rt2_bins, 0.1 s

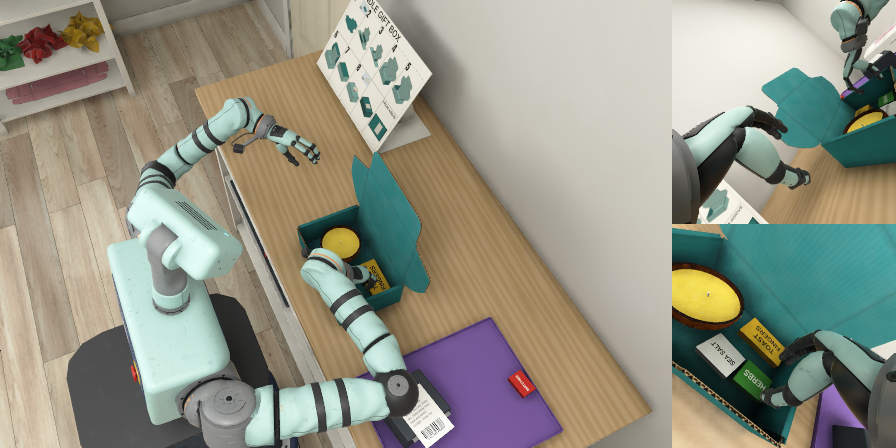R 448 -9 925, -7 0 -100, 100 0 -7, 47, tips 13 10 105, 17 69 105, 3 70 106. L 465 329 1013, 41 -50 -77, -49 59 -64, 60, tips 12 -3 104, 18 -76 105, 3 -76 105. Base. Camera 142 -561 2202, 23 49 -84, 91 -41 1

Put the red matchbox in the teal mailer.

0 130 114 135 130 125 116 95 128 128 128 128 128 128 128 128 128 128 128 128 128 128 128 65 128 128 128 128 128 128 128 128 128 128 128 128
